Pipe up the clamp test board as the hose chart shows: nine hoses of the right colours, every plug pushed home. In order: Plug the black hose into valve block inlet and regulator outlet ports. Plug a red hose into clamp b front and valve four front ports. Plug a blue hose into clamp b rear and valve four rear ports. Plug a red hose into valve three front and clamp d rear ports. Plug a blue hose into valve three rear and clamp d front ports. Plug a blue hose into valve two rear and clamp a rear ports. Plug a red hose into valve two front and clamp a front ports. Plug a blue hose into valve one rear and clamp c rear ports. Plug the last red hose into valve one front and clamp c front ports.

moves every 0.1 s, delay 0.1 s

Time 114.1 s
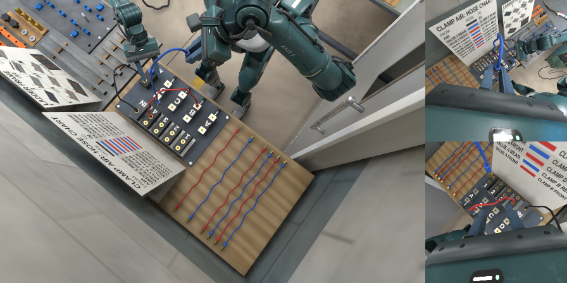C578 R445734354519578440405500470043e395703450 L485658335440580496495501600014e575661324

hold
hold
hold
hold
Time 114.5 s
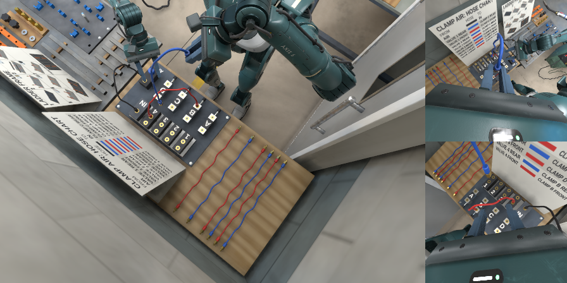C578 R445734354519578440405500470043e395703450 L485658335440580496495501600014e575661324

hold
hold
hold
hold
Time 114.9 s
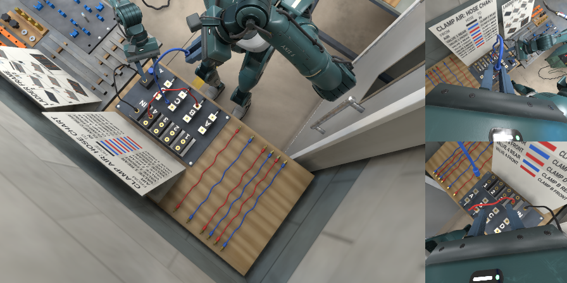C578 R445734354519578440405500470043e395703450 L485658335440580496495501600014e575661324

hold
hold
hold
hold
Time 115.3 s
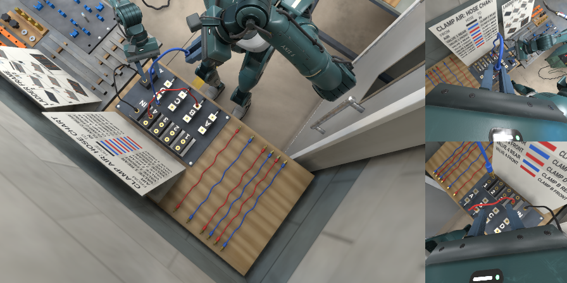C578 R445734354519578440405500470043e395703450 L485658335440580496495501600014e575661324

hold
hold
hold
hold
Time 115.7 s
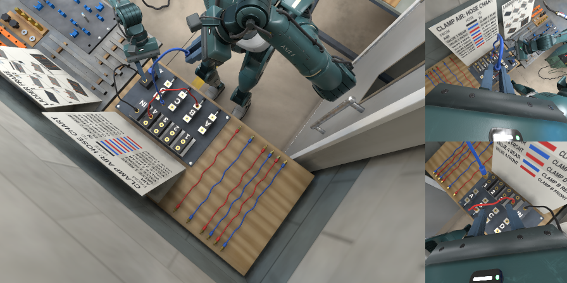C578 R445734354519578440405500470043e395703450 L485658335440580496495501600014e575661324

hold
hold
hold
hold
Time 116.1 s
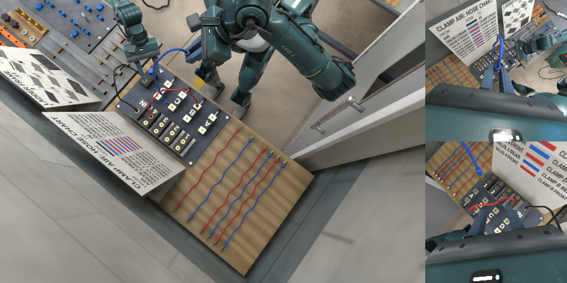C578 R445734354519578440405500470043e395703450 L485658335440580496495501600014e575661324

hold
hold
hold
hold
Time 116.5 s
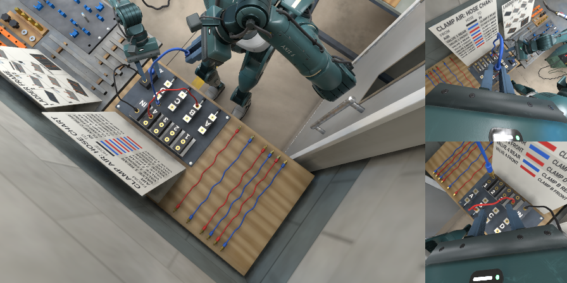C578 R445734354519578440405500470043e395703450 L485658335440580496495501600014e575661324

hold
hold
hold
hold
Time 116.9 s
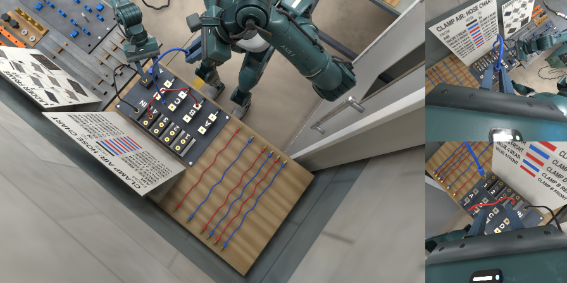C578 R445734354519578440405500470043e395703450 L485658335440580496495501600014e575661324

hold
hold
hold
hold
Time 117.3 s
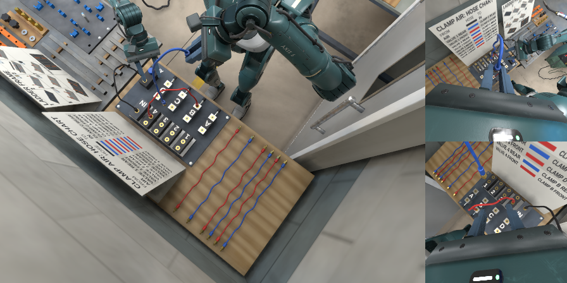C578 R445734354519578440405500470043e395703450 L485658335440580496495501600014e575661324

hold
hold
hold
hold
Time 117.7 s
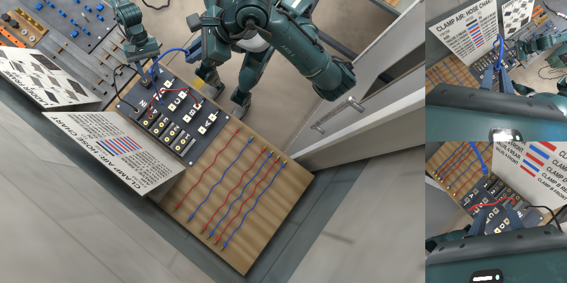C578 R445734354519578440405500470043e395703450 L485658335440580496495501600014e575661324

hold
hold
hold
hold
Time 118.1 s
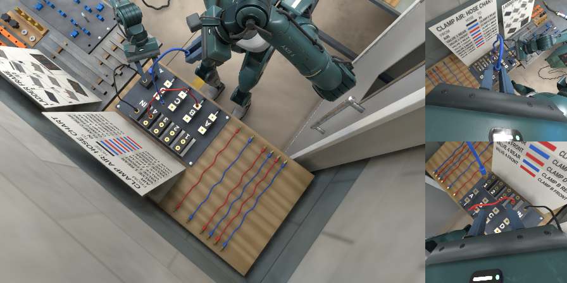C578 R445734354519578440405500470043e395703450 L485658335440580496495501600014e575661324

hold
hold
hold
hold
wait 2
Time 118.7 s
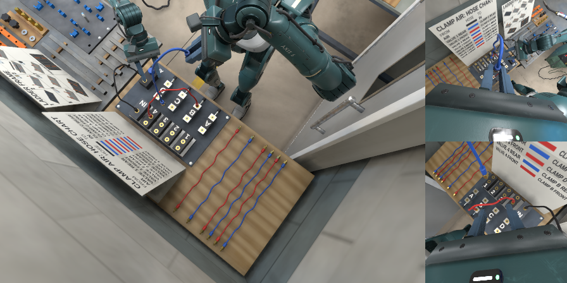C578 R445734354519578440405500470043e395703450 L485658335440580496495501600014e575661324

hold
hold
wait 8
R501500497500499500500
R503501493500499500497
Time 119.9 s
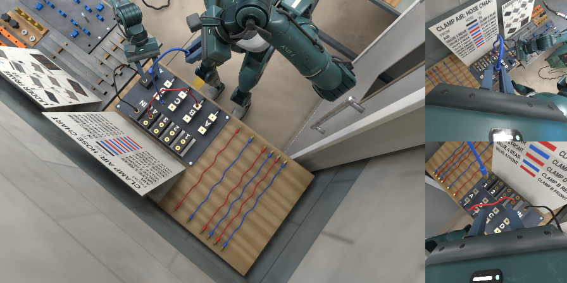C578 R445734354519578440405500470043e395703450 L485658335440580496495501600014e575661324

R507502487500498499507
R510503482500497499504
R512504478500496499500
R512505475500496500496
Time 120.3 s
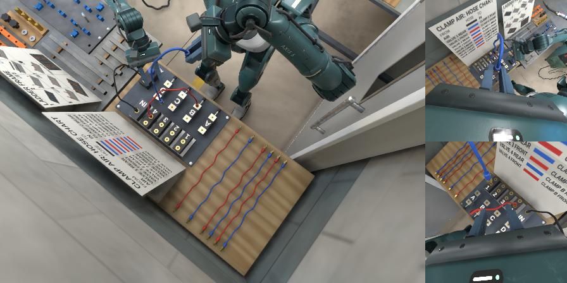C578 R448735349522578441406501467037e396704444 L485658335440580496495501600014e575661324

R512504473500496500500e507499472
R512503473500497500496 Le501500500
R511502475 L500500500
R509501479
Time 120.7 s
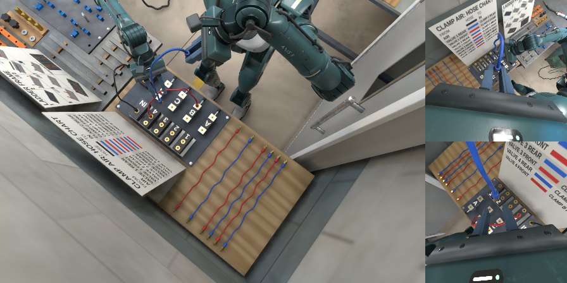C578 R453737338525578443408502461029e399704433 L485658335440580496495501600014e575661325

R505502485
R502499490
R501499495
hold
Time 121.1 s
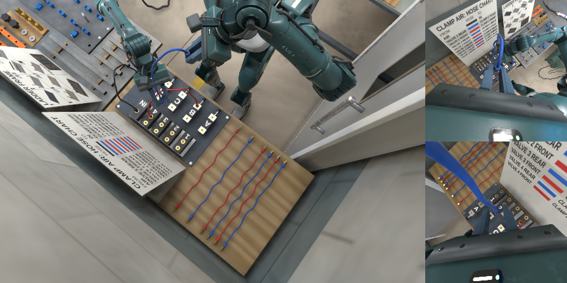C578 R456737331525578443408502461029e402704425 L485658335440580496495501600014e575661324

hold
hold
hold
R500500500500499500500
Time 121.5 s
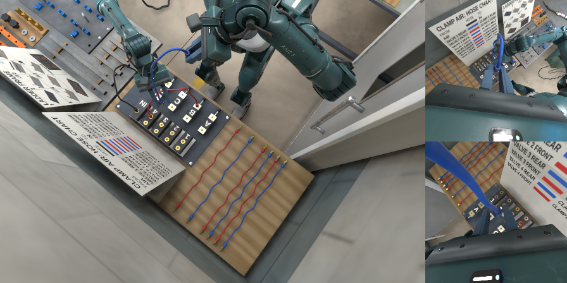C578 R456737330525578443408501461029e402704425 L485658335440580496495501600014e575661324

hold
R500500500500500500497
R499498500
R498497500500500500496
